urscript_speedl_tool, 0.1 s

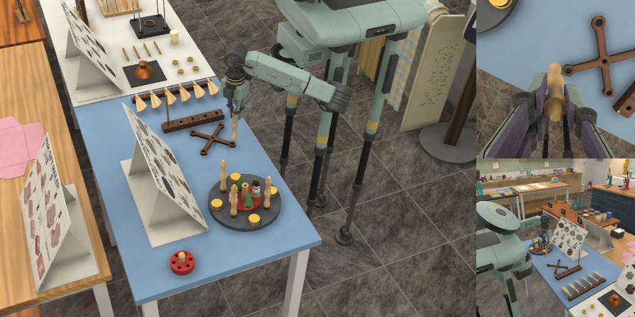R 17 1241 1503, 0 100 1, -79 0 61, 18. Base. Camera 1430, 2 70 72, 100 -2 0

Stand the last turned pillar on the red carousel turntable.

speedl(in_tool([0.089, -0.157, -0.006, 0.01, -0.04, -0.45]), a=5)
rq_move(255)
set_base([0.000, 0.000, 0.00])
